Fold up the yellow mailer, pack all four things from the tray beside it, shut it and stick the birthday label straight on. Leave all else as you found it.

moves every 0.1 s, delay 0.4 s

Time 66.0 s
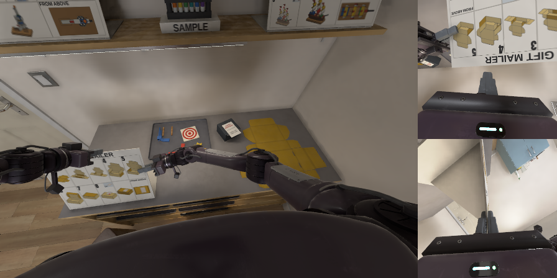C555 R416659313405519476512451414003e541606295 L392623318509577564401500514000e373551202 E491554

R502500500502501500540
R502500500502500500540
R501499499501500500537
R501498499
hold
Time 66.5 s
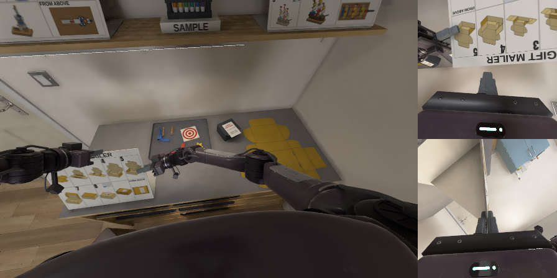C555 R416659313405519476512451414003e541606295 L392623318509577564401500514000e373551202 E491554

hold
hold
hold
hold
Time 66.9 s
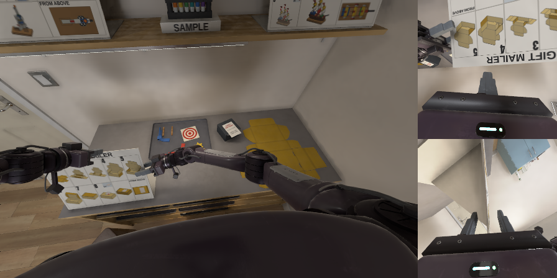C555 R416659313405519476512452413045e542606295 L392623318509577564401500514000e373551202 E491554

hold
hold
R502498499
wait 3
R513499501501500500505 L507499500
R524499502e522499505 L513498500
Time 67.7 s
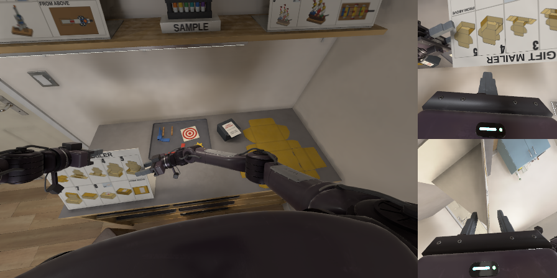C555 R416659313405519476512452413045e542606295 L392623318509576564401500514000e373551202 E491554

R530500503e525499505 L517498500
R529499503e523499503 L518498500
R528499502e522499502 L516499500
R527499502e522498501 L514500500
R527499502 L514500500
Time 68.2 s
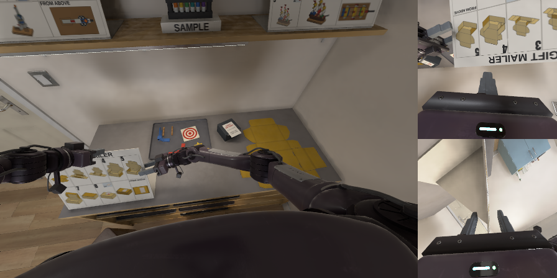C555 R423659314405520477512453413045e551606296 L396622319509576564401500514000e373551203 E491554

R529500502500500500530 L517500501500501500500
R534504501502498495500 L526503501499506501500
R540508500505497489500 L534508501498512502500
R542509499507496486500 L538509502498514502500
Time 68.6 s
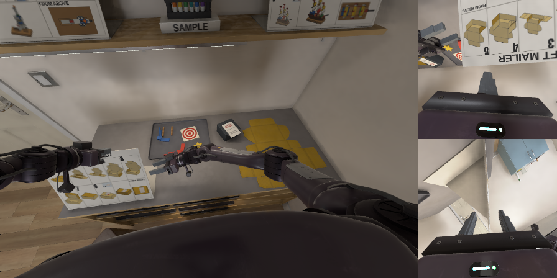C555 R433659315405520477511453413050e559606297 L401622319509576564401500514000e372551205 E491554

R543509497506496486500 L538509501498514502500
R543508498506496486500e525478507 L538508500498514502500
R544509499507496486500e523477507 L538508500498514502500
R544509500507496486500 L537509500498515502500
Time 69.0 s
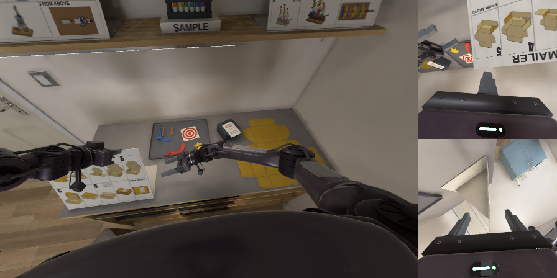C555 R450661316408532476509456411080e574600298 L414625320515578561404499526000e370553214 E491554

R544510499506496486500 L537509501498515502500
R542509500506496486500 L537509501498514502500
R542508501506496486500 L538509500498514502500e504505537
R543507501506495486500 L537508500498514502500
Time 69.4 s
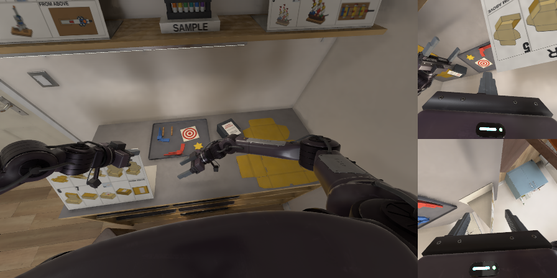C555 R466665316417550475506463407080e583593300 L428629321524580555410497544000e369555223 E491554

R544508500506495486500e512481501 L536508500498514503500
R544508501507496486500 L537509499498514503500
R543509500507496486530 L537511499498514502500
R537510498506497487500 L533519499498513502500
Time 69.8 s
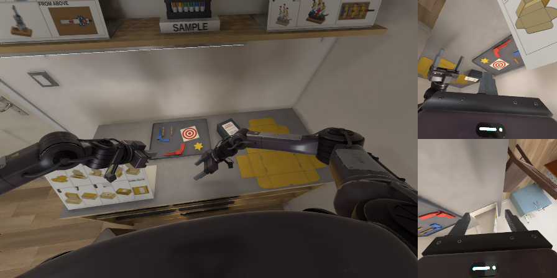C555 R485669317431569477504471404080e592585300 L444633321533583546422497563000e370558237 E491554

R531510497505497488500 L529528499499512502500
R529510496505497489500 L527532499499511501500
R529510496505497489500 L526532500499511501500
R530511495505497489500 L526532500499511501500
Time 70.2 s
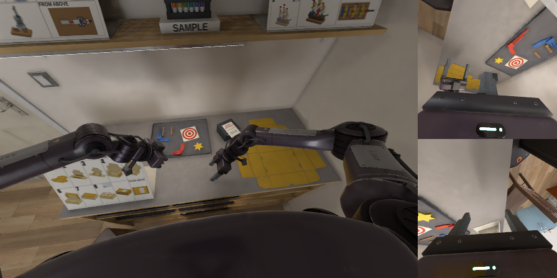C555 R504673317449584481505480402080e598578299 L460638322539585535438496578000e375561254 E491554

R530511496505497489500e502495501 L527532499498511502500e525514527
R531511496505497489500 L527532499498511502500e527513527
R530510497505497489500 L526531501499511502500
R531510496505497489500 L524531500499511502500
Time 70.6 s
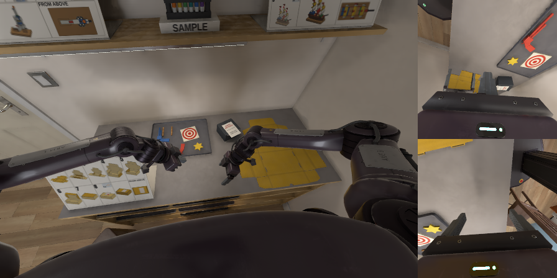C555 R519679316467593487507488401110e601576297 L474653322543587525455497589000e385570269 E491554

R531509496505497489500 L524531500499511501500
R530509496505497489500 L525530500499510501500
R527509496505498489500 L524528499499510501500
R516505497503499493500 L514517499499506501500
